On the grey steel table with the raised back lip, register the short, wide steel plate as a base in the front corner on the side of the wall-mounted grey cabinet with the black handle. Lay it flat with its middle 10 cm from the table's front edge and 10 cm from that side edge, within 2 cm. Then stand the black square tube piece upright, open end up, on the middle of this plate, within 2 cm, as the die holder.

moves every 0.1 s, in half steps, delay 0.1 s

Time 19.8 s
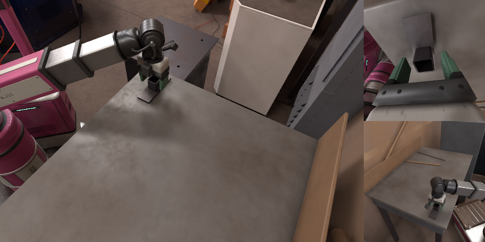C553 R484652408500600500587500451070e460613405

R502414502500500494516
R500406502501500492500
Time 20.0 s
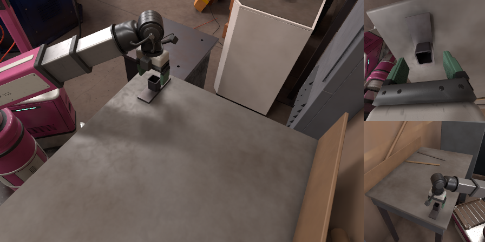C553 R484644408502600500587499451086e460607405

R498414500501500492508
R498434498500500494500
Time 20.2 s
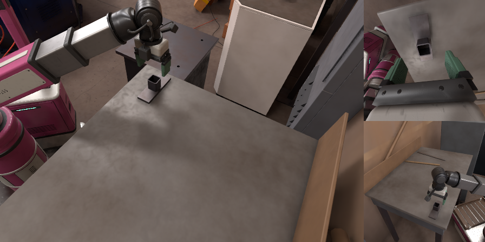C553 R484634409505600500587496451094e459599405

R500458498500500496500
hold
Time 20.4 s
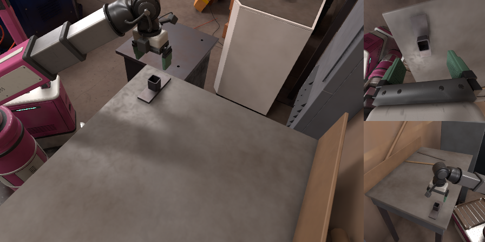C553 R484628409507600500587494451094e458592405

R498494498
hold
